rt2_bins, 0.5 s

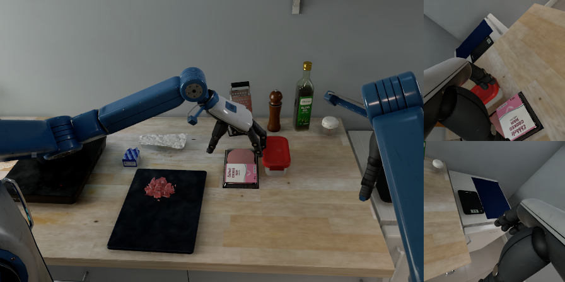R 833 -293 346, 0 0 -100, 100 0 0, 136, tips 21 -15 175, 30 148 177, 6 149 178, -18 150 173, -40 147 146. L 840 193 142, 8 10 -99, -71 70 2, 136, tips 21 16 175, 34 -148 177, 9 -149 178, -14 -57 94, -31 -56 85. Camera 151 -539 916, 51 63 -59, 76 -65 -4

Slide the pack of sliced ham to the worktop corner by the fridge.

0 128 128 128 128 128 128 0 128 128 128 128 128 128 128 128 128 128 128 128 128 128 128 134 118 103 128 128 127 0 128 128 128 128 128 128 128 128 128 128 128 128 128 128 128
